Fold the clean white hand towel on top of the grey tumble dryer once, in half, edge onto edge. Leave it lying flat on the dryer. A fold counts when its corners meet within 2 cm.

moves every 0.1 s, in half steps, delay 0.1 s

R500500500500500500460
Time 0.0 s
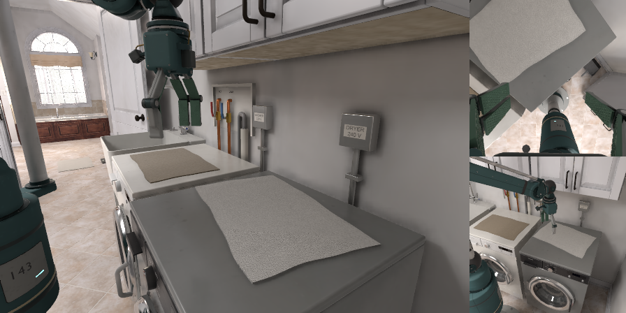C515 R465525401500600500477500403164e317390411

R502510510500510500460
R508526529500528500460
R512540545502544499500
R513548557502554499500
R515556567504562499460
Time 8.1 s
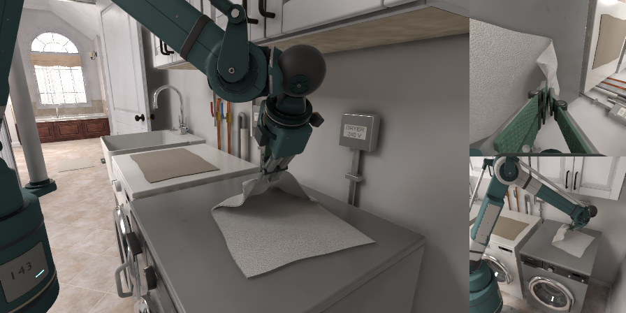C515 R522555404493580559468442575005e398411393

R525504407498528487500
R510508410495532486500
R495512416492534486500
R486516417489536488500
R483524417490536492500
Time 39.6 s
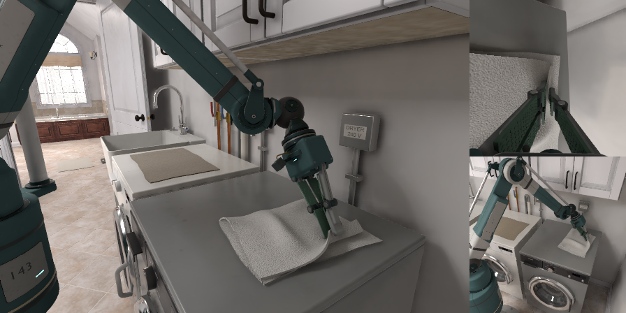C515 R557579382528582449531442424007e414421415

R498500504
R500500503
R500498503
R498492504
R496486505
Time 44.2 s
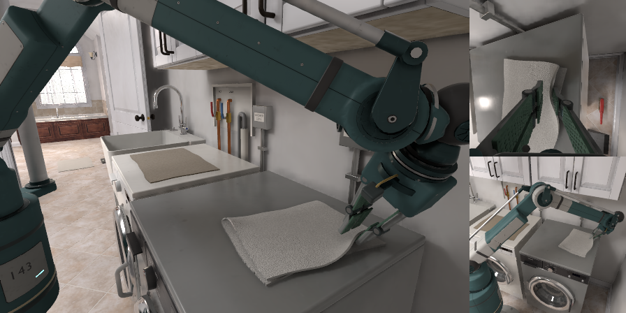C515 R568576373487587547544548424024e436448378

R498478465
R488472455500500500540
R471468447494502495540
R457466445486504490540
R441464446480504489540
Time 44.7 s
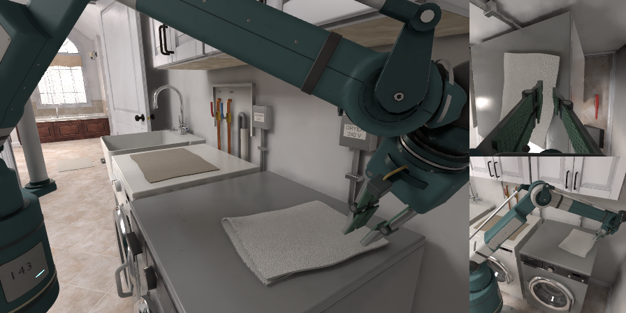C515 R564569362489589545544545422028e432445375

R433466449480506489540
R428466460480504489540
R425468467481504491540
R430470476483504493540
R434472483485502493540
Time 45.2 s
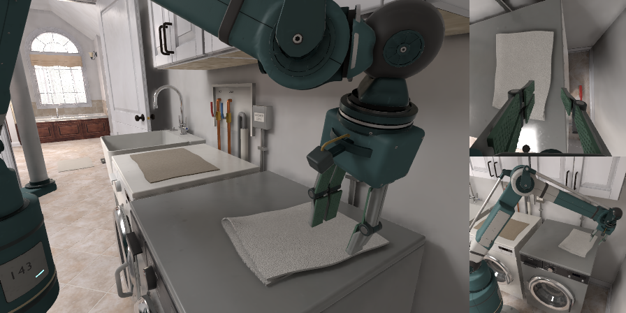C515 R545560350501595530544526414071e411423378

R444476493488502496530
R452480497489502498500
R474490501
R491496501
hold
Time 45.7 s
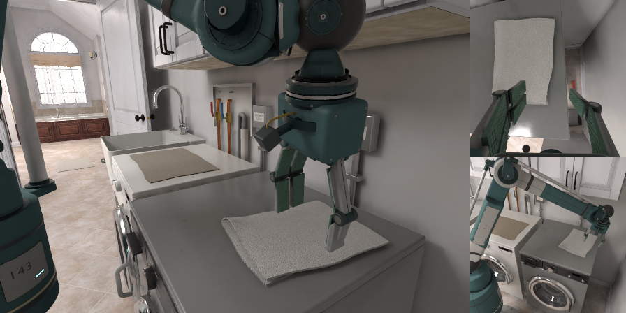C515 R533555348506598521543517411104e395411383

hold
hold
hold
hold
hold
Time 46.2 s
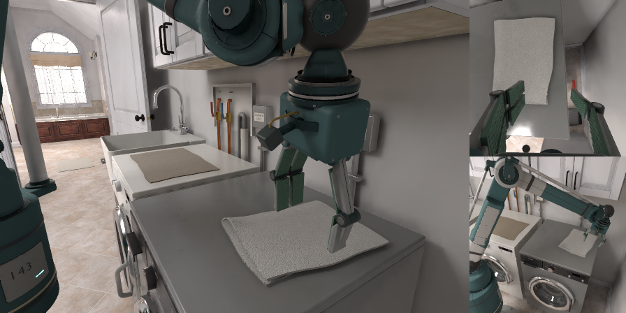C515 R533555348505598521543517411110e395412383

hold
hold
hold
hold
hold
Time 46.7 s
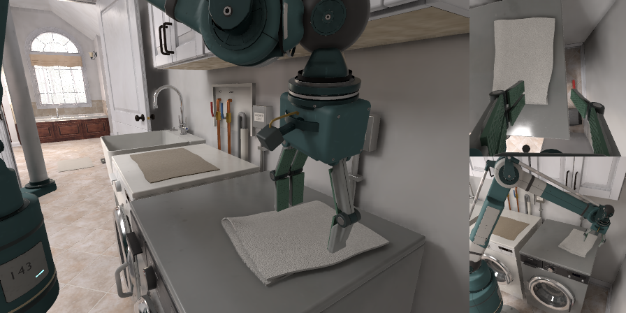C515 R533555349505598521543517411110e395412383

done
